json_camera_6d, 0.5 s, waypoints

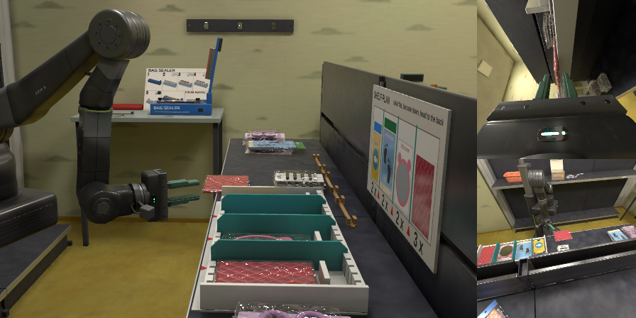R -107 74 1244, 88 -10 46, -1 97 22, 25. Base. Camera 342, 0 -98 -22
{"arm": {"position": [-0.107, 0.074, 1.244], "rotation": [0.472, 0.202, -0.858, -0.009, 0.974, 0.225], "gripper": 0.025}, "base": [0.000, 0.000, 0.000]}

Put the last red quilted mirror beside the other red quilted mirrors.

{"arm": {"position": [-0.101, 0.077, 1.220], "rotation": [0.684, 0.163, -0.711, -0.009, 0.977, 0.215], "gripper": 0.025}, "base": [0.000, 0.000, 0.000]}
